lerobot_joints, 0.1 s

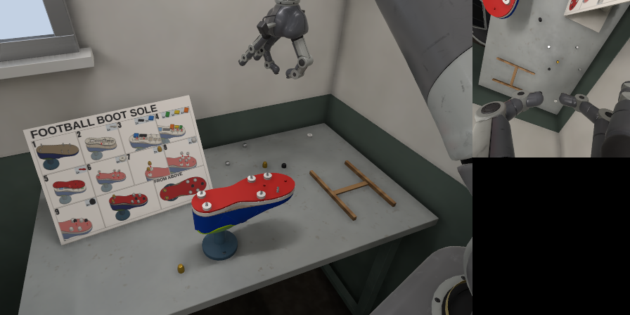R joints 15 46 -17 58 -15 93 -64, 697 -275 326, 0 0 -100, 99 12 0, 26, tips 0 -26 158, 30 125 157, 0 24 161, -30 125 157. Torso joints 805. Base. Camera 100 316 656, 66 -47 -59, -59 -80 -2
{"j1.pos": 14.7, "j2.pos": 46.3, "j3.pos": -17.2, "j4.pos": 58.0, "j5.pos": -15.2, "j6.pos": 92.6, "j7.pos": -64.1, "grip.pos": 17, "thumb_x.pos": 0.0, "thumb_y.pos": -25.6, "thumb_z.pos": 158.1, "index_x.pos": 30.3, "index_y.pos": 124.8, "index_z.pos": 156.9, "middle_x.pos": 0.0, "middle_y.pos": 24.0, "middle_z.pos": 160.6, "ring_x.pos": -30.3, "ring_y.pos": 124.8, "ring_z.pos": 156.6, "t1.pos": 805.5, "forward.pos": 0.0, "left.pos": 0.0, "turn_left.pos": 0.0}

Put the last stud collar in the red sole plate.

{"j1.pos": 14.7, "j2.pos": 46.2, "j3.pos": -17.1, "j4.pos": 58.1, "j5.pos": -15.1, "j6.pos": 92.5, "j7.pos": -64.1, "grip.pos": 18, "thumb_x.pos": 0.0, "thumb_y.pos": -25.5, "thumb_z.pos": 158.2, "index_x.pos": 30.3, "index_y.pos": 124.4, "index_z.pos": 156.9, "middle_x.pos": 0.0, "middle_y.pos": 24.1, "middle_z.pos": 160.5, "ring_x.pos": -30.3, "ring_y.pos": 124.3, "ring_z.pos": 156.4, "t1.pos": 805.5, "forward.pos": 0.0, "left.pos": 0.0, "turn_left.pos": -6.3}
